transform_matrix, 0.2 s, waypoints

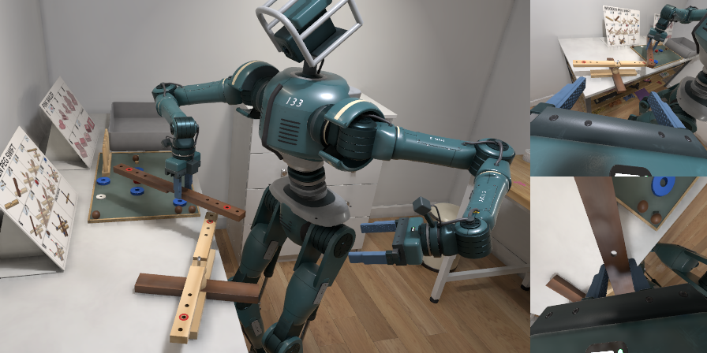R 322 -168 151, 0 0 -100, -91 -43 1, 36. L 209 426 302, 49 -79 -38, -85 -53 0, 110. Base. Camera 837 882 796, -55 -71 -44, -81 58 10
right matrix: 0.425 -0.905 -0.004 0.322 -0.905 -0.425 -0.004 -0.168 0.001 0.005 -1.000 0.151; gripper: 0.036
left matrix: 0.198 -0.849 0.489 0.209 -0.320 -0.528 -0.787 0.426 0.927 -0.001 -0.376 0.302; gripper: 0.110
base: 0.000 0.000 0.000

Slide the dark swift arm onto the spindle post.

right matrix: 0.514 -0.858 -0.002 0.326 -0.858 -0.514 0.000 -0.115 0.000 0.002 -1.000 0.152; gripper: 0.001
left matrix: 0.198 -0.849 0.489 0.209 -0.319 -0.528 -0.787 0.426 0.927 0.000 -0.375 0.302
